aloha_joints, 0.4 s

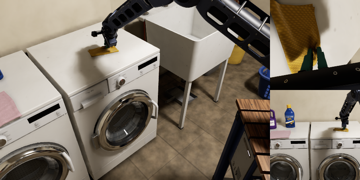R joints 24 56 -15 72 -8 21 -56, 964 -669 876, 32 -48 -82, 45 -68 57, 12. Camera 661 478 1532, 10 -75 -65, -99 -10 -4
[0.426, 0.976, -0.255, 1.256, -0.147, 0.373, -0.979, 0.11]

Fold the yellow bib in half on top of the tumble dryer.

[0.434, 0.973, -0.244, 1.243, -0.143, 0.405, -0.987, 0.16]
